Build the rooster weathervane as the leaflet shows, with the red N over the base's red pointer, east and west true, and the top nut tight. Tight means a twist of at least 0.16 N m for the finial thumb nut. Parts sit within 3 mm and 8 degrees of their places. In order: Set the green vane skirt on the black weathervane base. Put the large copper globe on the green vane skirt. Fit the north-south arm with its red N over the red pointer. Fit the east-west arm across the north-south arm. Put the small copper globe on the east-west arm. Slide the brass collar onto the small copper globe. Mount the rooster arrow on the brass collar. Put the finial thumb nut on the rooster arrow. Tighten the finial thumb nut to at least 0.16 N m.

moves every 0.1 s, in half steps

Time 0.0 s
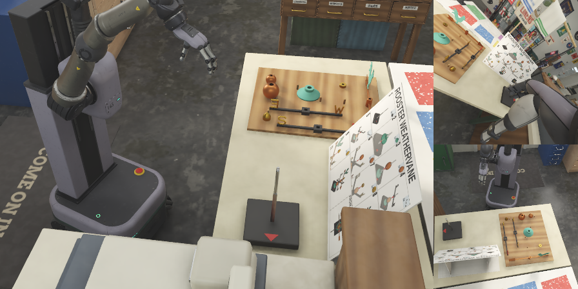C542 R486675523500600500588500452081t513490603i518589604m503589605r489590602e405677548

R490506501
R491508499 B504500501
B513500503
B526501505
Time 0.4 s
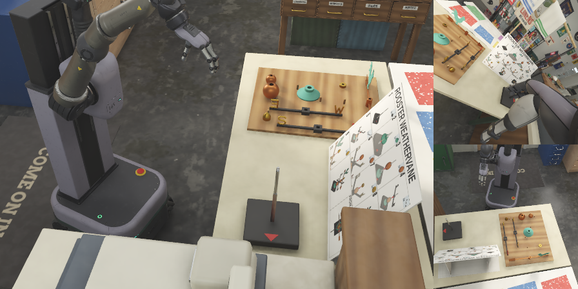C542 R488675522500600500588500453081t513490603i518589604m503589605r489590602e407677547

B538502508
R498508499 B549502510
B556502511
B563502513
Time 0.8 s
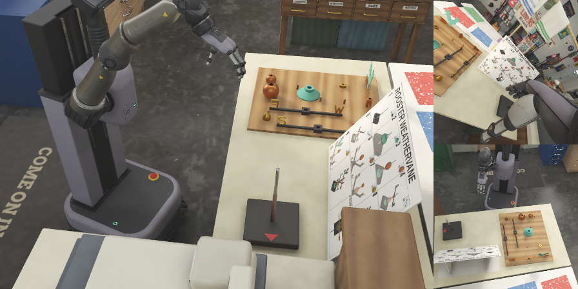C542 R508676515500600500589500455081t513490603i518589604m503589605r489590602e428679540

R518506505499500502500 B566503514
R507496500 B566503514
R498494499499500497500 B563503513
R498494503 B557503512
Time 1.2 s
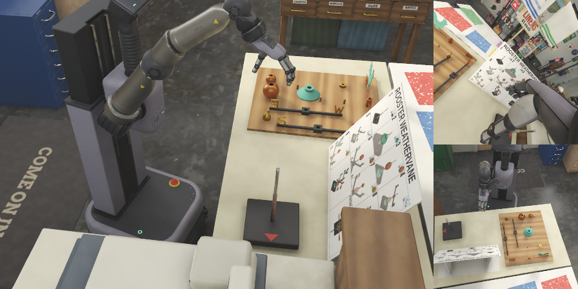C542 R535676510500600500591500459081t513490603i518589604m503589605r489590602e457680530

B549503510
B539502508
B527501505
B513500503
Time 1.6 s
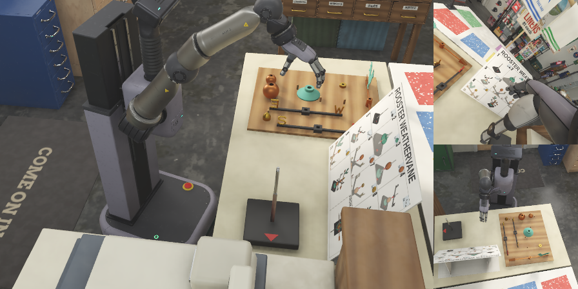C542 R553676506500600500592500461081t513490603i518589604m503589605r489590602e474680525

hold
hold
hold
hold
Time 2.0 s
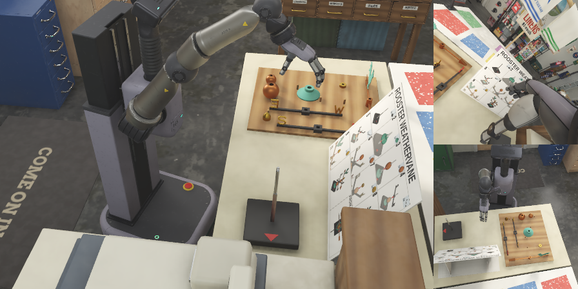C542 R553676506501600500592499461081t513490603i518589604m503589605r489590602e475680525

hold
hold
hold
R502502504
R513514506502502501500
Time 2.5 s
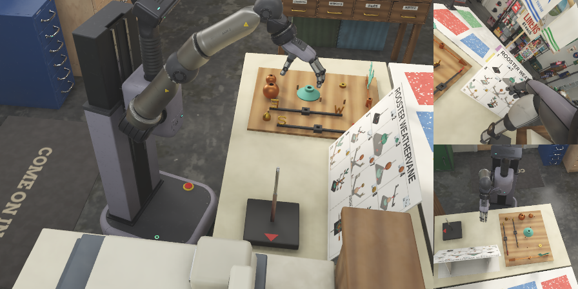C542 R553676506501600500592499461081t513490603i518589604m503589605r489590602e475680525

R527534513505504503500
R545562526508508506500e518514498
R563588542510510507500e522518496
R575608560513510506500e528522495
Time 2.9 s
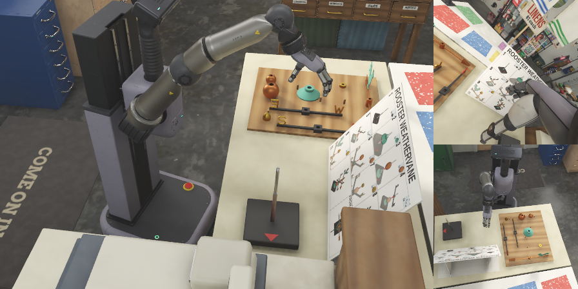C542 R561687511498600505590504457081t513490603i518589604m503589605r489590602e477682525

R582624582513508506500e534526496
R583632606513504502500e536530497
R576630634514500497500e537532496
R565618657518494491500e535534495
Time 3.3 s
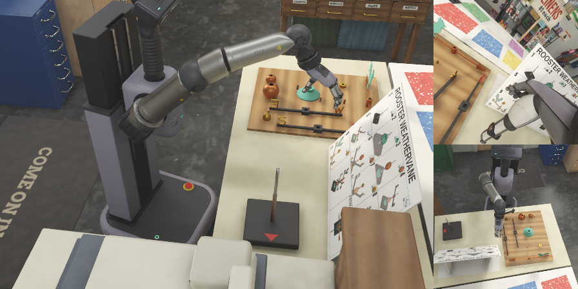C542 R575709529496599512589509455081t513490603i518589604m503590605r489590602e483687524

R551600674522490486500e532536495
R533576684528486480500e531534494
R517548683532484478500e526532493
R502522673533482476500e523528491
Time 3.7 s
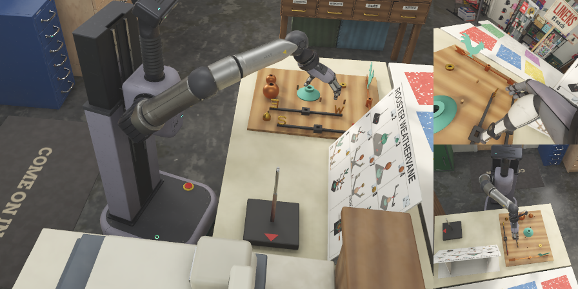C542 R581721556504597525592506462081t513490603i518589604m503589605r489590602e489692524

R491502653532484478500e520526492
R486490625529486481500e514522493
R485486594524490485500e512516493
R490488558518492491500e506510494
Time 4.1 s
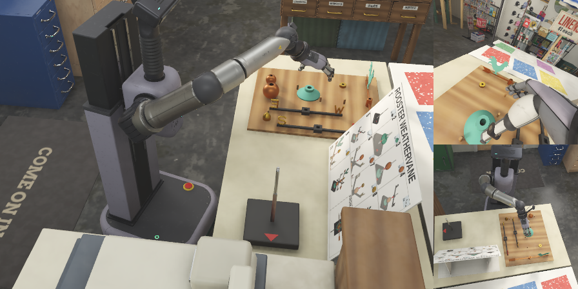C542 R579720579512590541596501471081t513490603i518589604m503589605r489590602e492696523

R494492530e503506495
hold
hold
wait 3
Rm500499500
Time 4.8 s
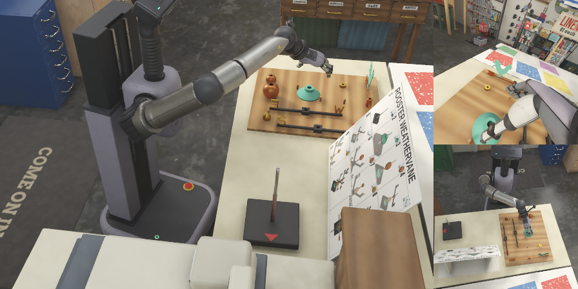C542 R579719583513588545596500473081t513490603i518589604m503589605r489590602e492697523

Ri498500500m500484499r500491501
Ri496500500m500463488r500464495
Ri496500500m501453468r502446473
Ri497500500m502463463r502456456
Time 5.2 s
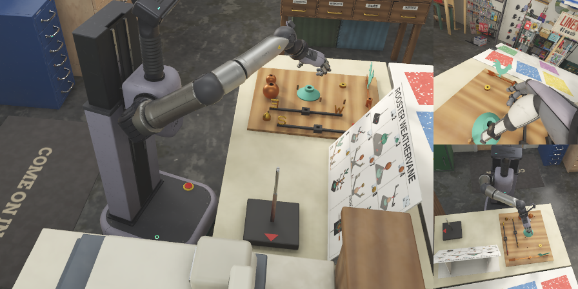C542 R579719583513588545596500473069t513490603i514589604m504554593r489555597e492697523

Rm502483472
Rr501496480
Rm500499494r500498494
Rt500501500m500500496r500500495
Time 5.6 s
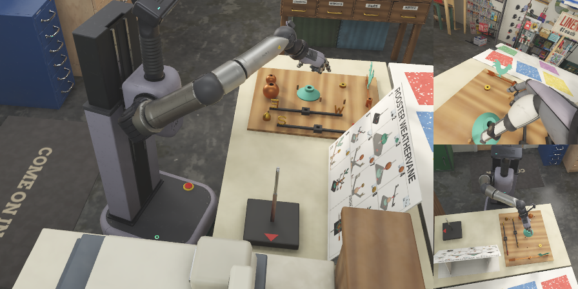C542 R579719583513588545596500473061t513489603i513589604m505537565r492533559e492697523

R497508501t500505501i500496501
R496520502t500506501i500495501
R495538504t500513501i500487501
R494554506498500499500t500508502i500492502
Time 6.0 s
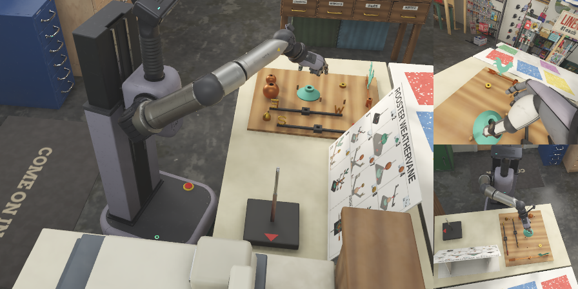C542 R578722583513588545596500473050t513497604i513582605m505537563r491534555e492697522

R495558504t500519501i500481502m500500498r500501498
R493552503t500505500i500495500m500500499r500500501
R496534502t500505499i500495499m500500501r500500501
R496518502t500497499i500500498m500500501
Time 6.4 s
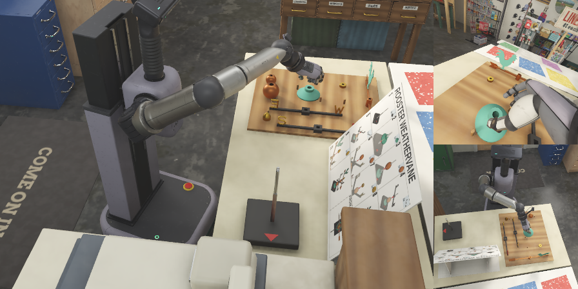C542 R578731583513588545596500473033t513508605i513570606m505537562r491534556e492698520

Rt501514498i501488499m500500499r500500499
Rt500500499i500499500m499500500r501500500
Rt500506499i500494499m500499500r500500499
Rt499495500i499505500m500500501r500500501
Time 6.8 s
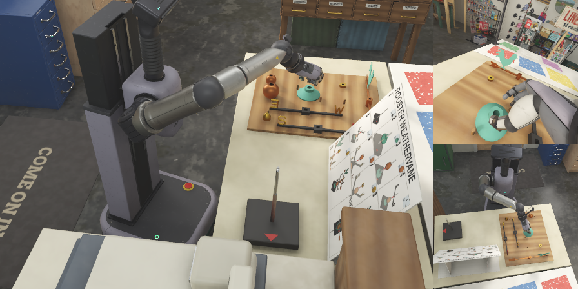C542 R577732583513588545596500473025t513513604i513564605m505536562r492534555e492698520

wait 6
R499498502
hold
hold
R499508502
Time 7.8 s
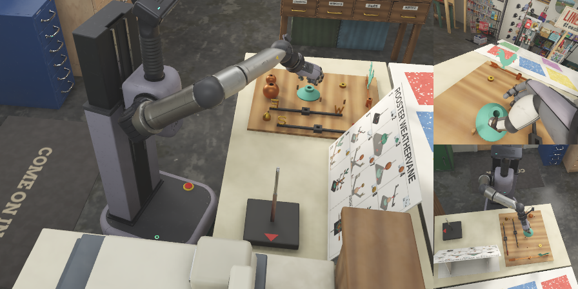C542 R577732583513588545596500473030t513510604i513568606m505537563r492534556e492698520

R499520502e503510495
R499534502e506512492
R499540502e506512492
R499536502e504510493
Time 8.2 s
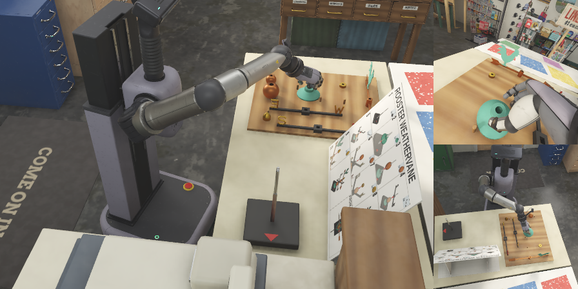C542 R577737584513588545596500473030t513510604i513568606m505537563r492534556e493699519

R499530502
R500518500
hold
hold
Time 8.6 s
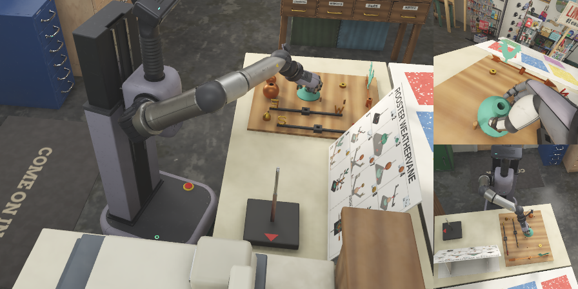C542 R577740583513588545596500473030t513510604i513568606m505537563r492534556e493700518

Rt500505500i500496500
Rt500506500i500495500
Ri500495500
Rt500505500i500494500
Rt500504500i500494500
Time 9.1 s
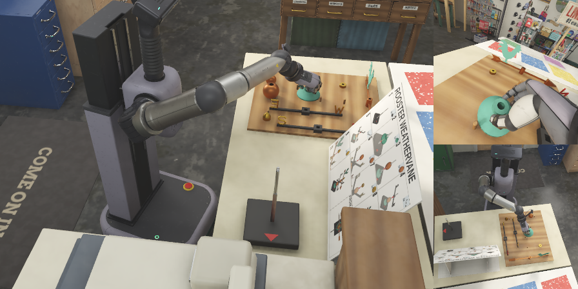C542 R577740583513588545596500473021t513516604i513563606m505537563r492534556e493701518

Rt500504500i500494500
Rt500504500i500494500
Rt500501500i500496499r500500499
Rt500505499i501493498m500500498r500500498
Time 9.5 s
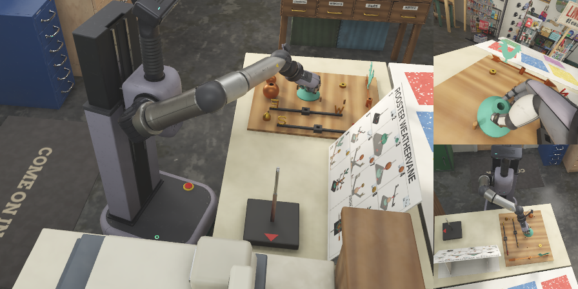C542 R578740583513588545596500473018t513517605i513559606m505537563r492534556e493700518

Rt500508498i501491497m500500497r500500497
Rt501510498i501491498
Rm500500497r500500498
Rm500500497r500500498
Rt501507499i501493499r500500498
Rt500505499i500495499m500500497r500500498
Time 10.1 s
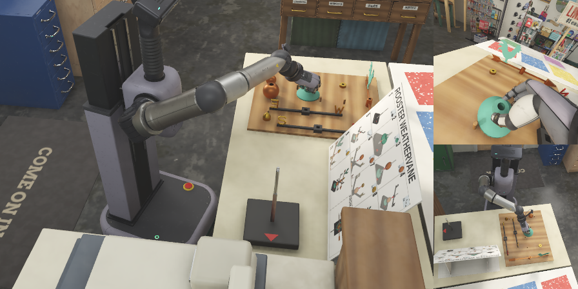C542 R577741583513588545596500473017t513518604i513558605m505537557r492534551e493701518

Rr500501498
Rm500500499
R497490501i501495499m500500501r500501500
R497472501
R497452501
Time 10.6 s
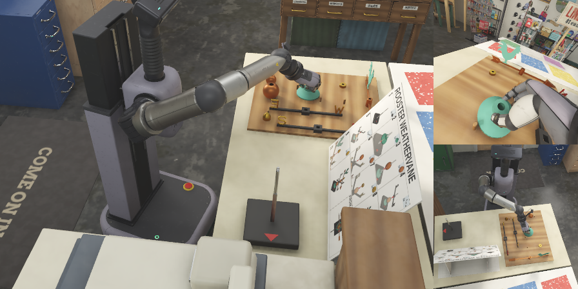C542 R577738583513588545596500473017t512518604i513558605m505537557r492535550e493700518

R497436498500502500500
R493424486500506500500
R487418465500514500500
R479410442500520500500t501506499i501494499e465466477
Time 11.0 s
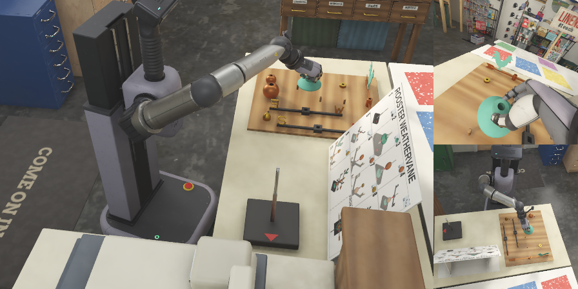C542 R577728581514588544595500470017t512518604i513558605m505537557r492535550e491696519

R473404426500526500500t501507499i501493499m500500499r500500499e457462471
R468398416500530500500t501508499i501492498e452460470
R467396413500532500500t501509499i501491498m500501498r500500498e450460474
R465394412500532500500r500501498e451464479
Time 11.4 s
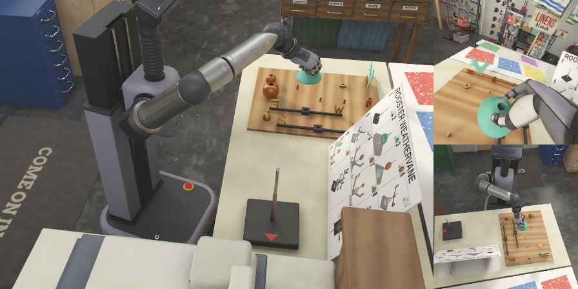C542 R572712568521588542589500455017t513518604i513558605m505537556r492535549e483690514

R467394410500532500500m500501498
R466398407500532500500
R466402404500534500500
R463414398500534500500
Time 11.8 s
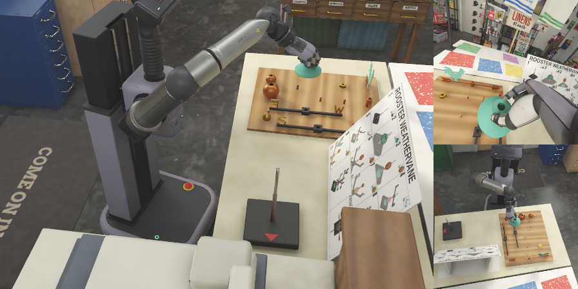C542 R566693550530588537578500437017t513518605i513558605m505538554r492536548e475684512

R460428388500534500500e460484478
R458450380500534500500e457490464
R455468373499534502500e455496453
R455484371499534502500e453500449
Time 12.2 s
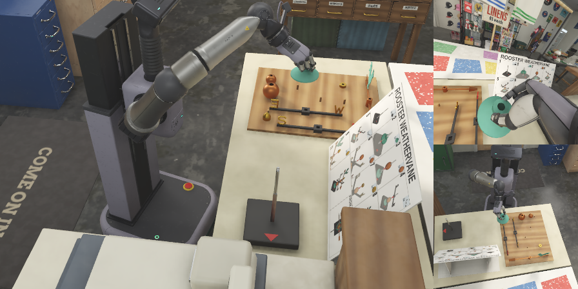C542 R561685532536588531566500425017t513518605i513558605m505538554r492536548e468682507

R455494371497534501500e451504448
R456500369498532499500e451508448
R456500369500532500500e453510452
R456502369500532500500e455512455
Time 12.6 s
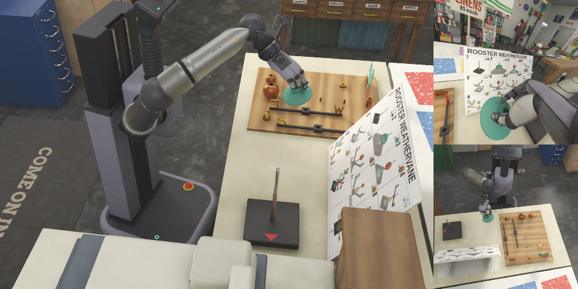C542 R553684510541588524550500414015t513520604i513556605m505538554r492536548e460683498

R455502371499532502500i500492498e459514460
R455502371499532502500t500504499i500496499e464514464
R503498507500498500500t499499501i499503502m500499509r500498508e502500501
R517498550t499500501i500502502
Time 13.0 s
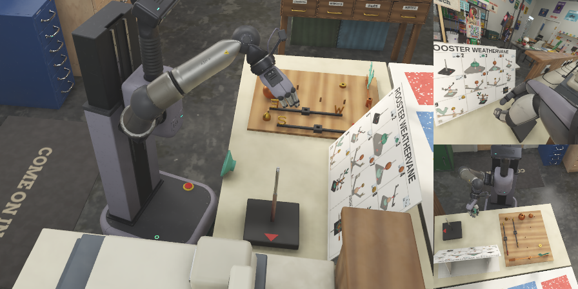C542 R547685491544588518536500407003t513527603i513549604m505537555r492535549e454685492

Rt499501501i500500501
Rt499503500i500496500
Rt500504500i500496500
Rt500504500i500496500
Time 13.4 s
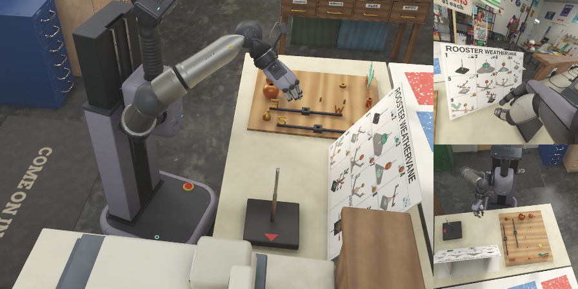C542 R550685499543588520543500410001t512529604i513548605m505537562r492534556e457684495

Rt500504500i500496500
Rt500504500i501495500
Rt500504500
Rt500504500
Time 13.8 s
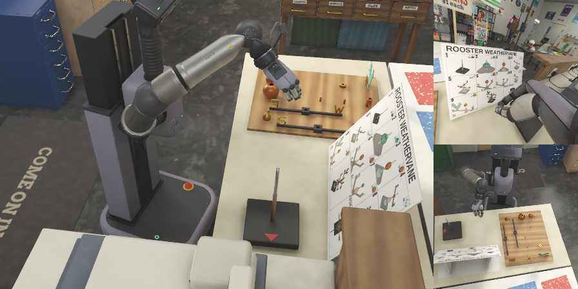C542 R550685499543588520543500410000t513533604i514544606m505537563r492534556e457684494

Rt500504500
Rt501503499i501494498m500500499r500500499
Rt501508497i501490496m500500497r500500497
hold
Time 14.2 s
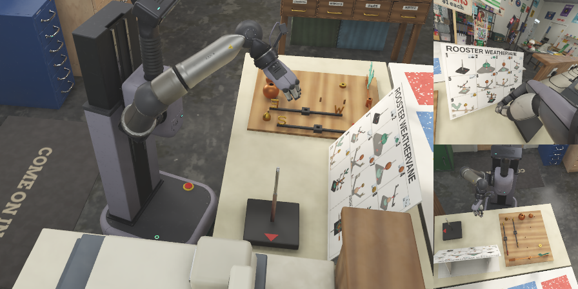C542 R550685499543588520543500410000t513534604i514542605m505537561r492534554e457684494

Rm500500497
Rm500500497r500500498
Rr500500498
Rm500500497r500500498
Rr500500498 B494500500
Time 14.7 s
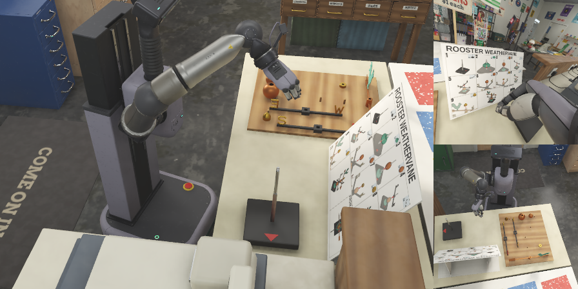C542 R550685499543588520543500410000t512534604i514542605m505537557r492534551e457684494

Rm500500498r500500498 B484500500
Rm500500498r500500498 B472500500
Rm500500498r500501498 B462500500
Rm500501498 B452500500
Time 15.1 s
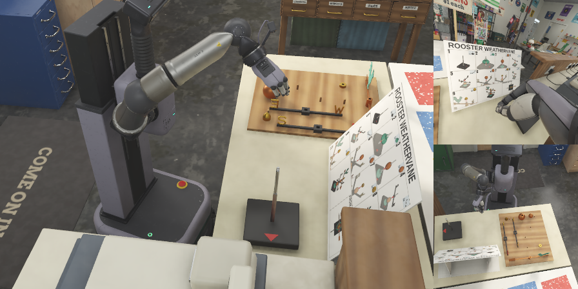C542 R541685503543588520543500410000t512534604i514542605m505537554r492534549e447684498

R498498503r500501499 B444500500
Rr500501499 B437500501
B433500501
B431500500
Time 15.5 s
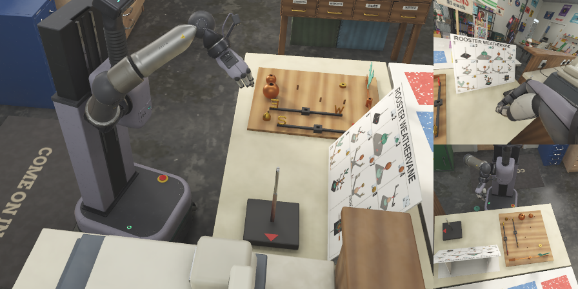C542 R517685513543588520543500410000t512534604i514542605m505538553r492536548e424684508

B431500500
B433500500
B437500500
B442500499
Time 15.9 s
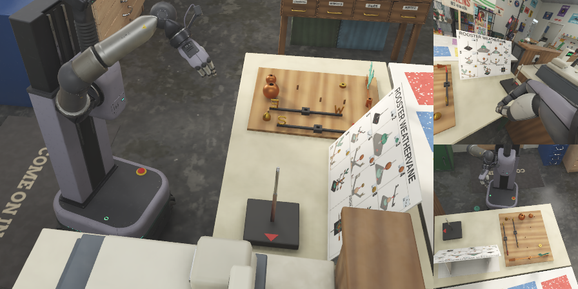C542 R495684523543588520543500410000t512534604i514542605m505538553r492536547e399684519

B448500499
B458500500
B470500501
B482500502
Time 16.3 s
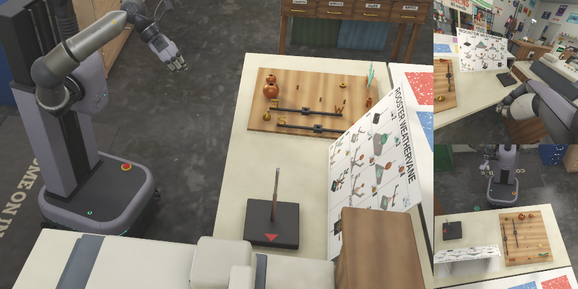C542 R475684529543588521543500410000t512534604i514542605m505538553r492536547e379684525

hold
hold
hold
hold
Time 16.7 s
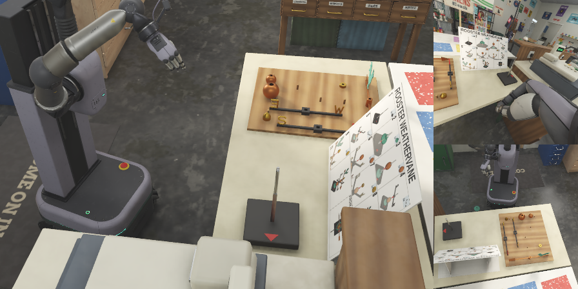C542 R474684532543588520543500410000t512534604i514542605m505538553r492536547e376683526

hold
hold
hold
R496502502
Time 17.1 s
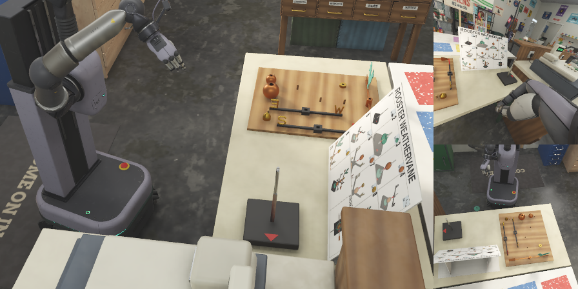C542 R474684532543588520543500410000t512534604i514542605m505538553r492536547e376683526

B500504495
B500514481
R497502505 B499527462
B500538446
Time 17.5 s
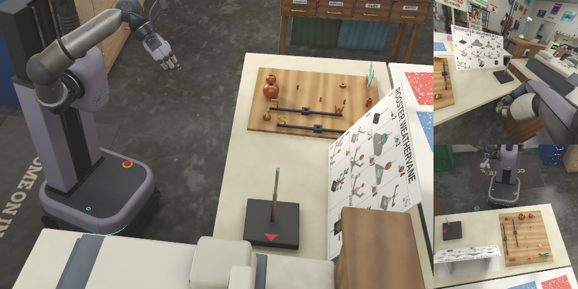C542 R470684532544588517536499407000t512534604i514542605m505538553r492536547e374683530

B500544438
B501545436
B501540442
B501531455
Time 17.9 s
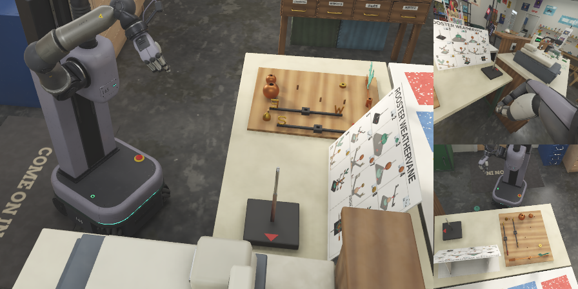C542 R463684529546588509520500402000t512534604i514542605m505538553r492536547e368684544

B500519473
hold
hold
hold
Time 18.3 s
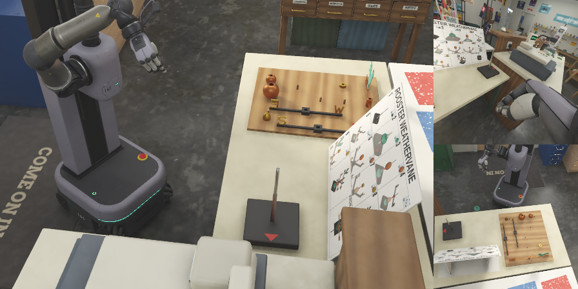C542 R461684528547588508517500401000t512534604i514542605m505538553r492536547e366684548

hold
hold
hold
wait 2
R497506501
